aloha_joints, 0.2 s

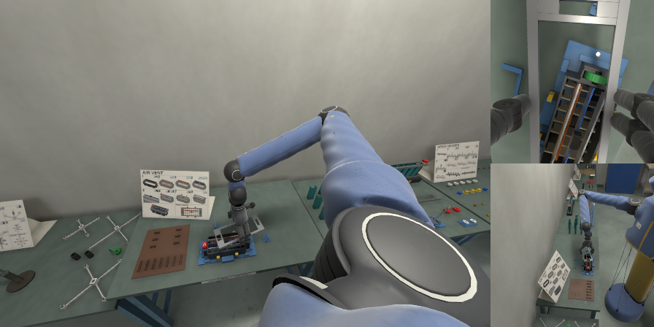R joints 89 62 -116 131 -70 -18 -8, 500 -347 121, 1 0 -100, -96 29 -1, 93, tips 0 -59 177, 15 57 178, -15 57 178. Torso joints 904. Base. Camera 122 -66 879, 61 -52 -60, -65 -76 0
[1.552, 1.089, -2.018, 2.281, -1.218, -0.319, -0.137, 0.61, 0.000, -0.059, 0.177, 0.015, 0.057, 0.178, -0.015, 0.057, 0.178, 0.904, 0.000, 0.000, 0.000]

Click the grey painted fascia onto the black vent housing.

[1.554, 0.972, -2.017, 2.282, -1.212, -0.312, 0.162, 0.52, 0.000, -0.027, 0.172, 0.015, 0.029, 0.175, -0.015, 0.028, 0.175, 0.899, 0.000, 0.000, 0.000]
